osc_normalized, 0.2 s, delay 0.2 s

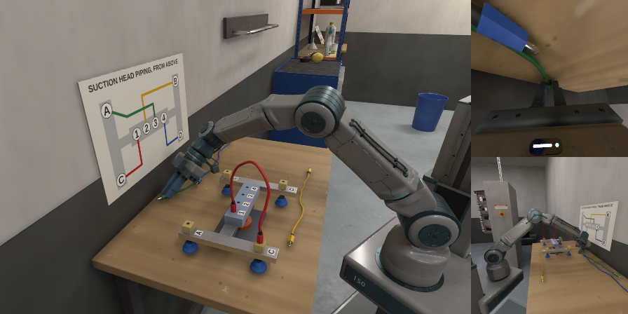R 496 -546 18, 75 -3 -66, 3 100 0, 14. Base. Camera 776 163 525, -54 -71 -46, -80 60 0

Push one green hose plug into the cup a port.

[0.073, 0.075, 0.164, -0.035, 0.062, 0.045, 1.00, 0.000, 0.000, 0.000]
